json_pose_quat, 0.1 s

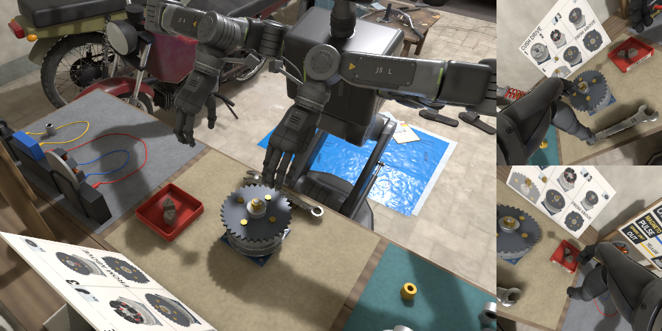R 521 -123 182, 0 0 -100, 100 -1 0, 59, tips 15 10 124, 24 83 125, 6 84 125, -10 40 66, -21 39 59. L 486 81 166, 1 1 -100, -100 1 -1, 96, tips 15 11 123, 21 -104 125, 4 -104 125, -13 -103 122, -28 -96 106. Base. Camera 976 347 713, -57 -42 -70, -59 81 0
{"right": {"position": [0.521, -0.123, 0.182], "rotation": [0.000, -0.709, -0.705, 0.000], "gripper": 0.059, "thumb": [0.015, 0.010, 0.124], "index": [0.024, 0.083, 0.125], "middle": [0.006, 0.084, 0.125], "ring": [-0.010, 0.040, 0.066], "little": [-0.021, 0.039, 0.059]}, "left": {"position": [0.486, 0.081, 0.166], "rotation": [0.005, -0.703, 0.712, 0.000], "gripper": 0.096, "thumb": [0.015, 0.011, 0.123], "index": [0.021, -0.104, 0.125], "middle": [0.004, -0.104, 0.125], "ring": [-0.013, -0.103, 0.122], "little": [-0.028, -0.096, 0.106]}, "base": [0.000, 0.000, 0.000]}

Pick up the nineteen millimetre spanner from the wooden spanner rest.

{"right": {"thumb": [0.016, 0.009, 0.124], "index": [0.024, 0.084, 0.125], "little": [-0.021, 0.039, 0.060]}, "left": {"position": [0.466, 0.068, 0.151], "rotation": [-0.012, -0.693, 0.721, -0.014], "gripper": 0.078, "thumb": [0.015, -0.002, 0.124], "index": [0.021, -0.092, 0.125], "middle": [0.004, -0.092, 0.125], "ring": [-0.013, -0.093, 0.121], "little": [-0.028, -0.088, 0.109]}}
